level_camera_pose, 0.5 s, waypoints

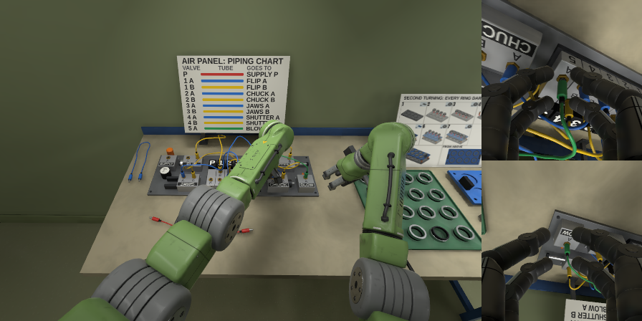R 302 577 473, -12 94 32, -94 0 -35, 21, tips 18 -19 146, 18 18 146, -18 19 146, -18 -18 146. L 64 657 557, -13 96 25, -90 0 -44, 16, tips 18 16 147, 18 -16 147, -18 -16 146, -18 16 147. Base. Head 0 46. Camera 746, 0 72 70, 100 0 0
R575644368488594532406500465021t500500500i500500500m500500500r500500500 L516664389487596525410500456016t500500500i500500500m500500500r500500500 B500500500 E500500

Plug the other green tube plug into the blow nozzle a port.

R576644368488594532406500466021i500499500 L516664389487596525410500456009t500495500i500505500m500505500r500494500
